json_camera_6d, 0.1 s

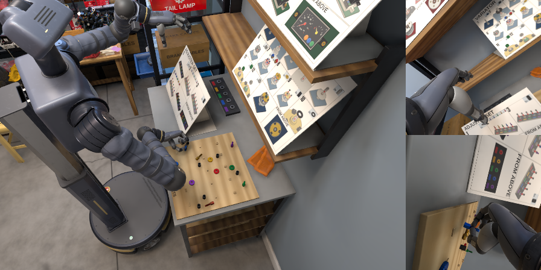R -80 67 1238, 69 71 16, 57 -67 48, 0, tips 18 36 107, 19 53 108, 6 44 67, -10 41 60, -21 40 54. L -106 -399 1016, 40 46 79, -89 41 21, 96, tips 15 12 123, 21 -106 124, 4 -106 125, -13 -107 122, -28 -104 102. Base. Camera 1082, -1 -58 -81
{"right": {"position": [-0.080, 0.067, 1.238], "rotation": [-0.442, 0.240, 0.864, 0.572, -0.667, 0.478], "gripper": 0.000, "thumb": [0.018, 0.036, 0.107], "index": [0.019, 0.053, 0.108], "middle": [0.006, 0.044, 0.067], "ring": [-0.010, 0.041, 0.060], "little": [-0.021, 0.040, 0.054]}, "left": {"position": [-0.106, -0.399, 1.016], "rotation": [0.228, 0.787, -0.573, -0.886, 0.412, 0.213], "gripper": 0.096, "thumb": [0.015, 0.012, 0.123], "index": [0.021, -0.106, 0.124], "middle": [0.004, -0.106, 0.125], "ring": [-0.013, -0.107, 0.122], "little": [-0.028, -0.104, 0.102]}, "base": [0.000, 0.000, 0.000]}

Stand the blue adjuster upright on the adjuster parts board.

{"right": {"position": [-0.080, 0.071, 1.245], "rotation": [-0.443, 0.239, 0.864, 0.571, -0.667, 0.478], "gripper": 0.000, "thumb": [0.019, 0.039, 0.105], "index": [0.019, 0.050, 0.106], "middle": [0.006, 0.044, 0.067], "ring": [-0.010, 0.041, 0.060], "little": [-0.021, 0.040, 0.054]}, "left": {"position": [-0.106, -0.399, 1.016], "rotation": [0.228, 0.787, -0.573, -0.886, 0.412, 0.213], "gripper": 0.096, "thumb": [0.015, 0.012, 0.123], "index": [0.021, -0.106, 0.124], "middle": [0.004, -0.106, 0.125], "ring": [-0.013, -0.107, 0.122], "little": [-0.028, -0.104, 0.102]}, "base": [0.000, 0.000, 0.000]}
